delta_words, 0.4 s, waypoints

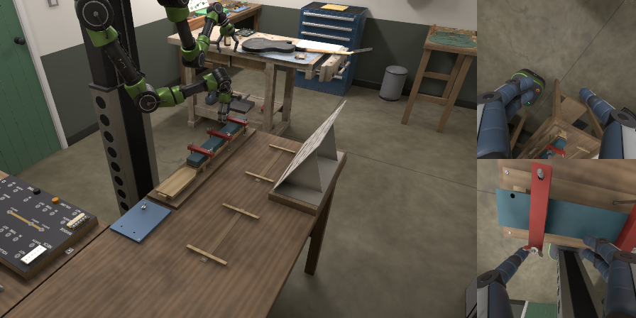R -52 805 1530, -1 100 -1, -23 -1 -97, 84, tips 0 -53 145, 12 49 147, -12 48 147. L -56 640 2074, 0 100 0, 100 0 2, 71, tips 0 45 145, 12 -43 146, -12 -44 146. Base. Camera 1787, 1 57 82, 100 -2 0

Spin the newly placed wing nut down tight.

R right 9 near 11 tipaway 0 close 3t500503500i500500500m500500500 L right 0t500501499i500500500m500500500 B500500500
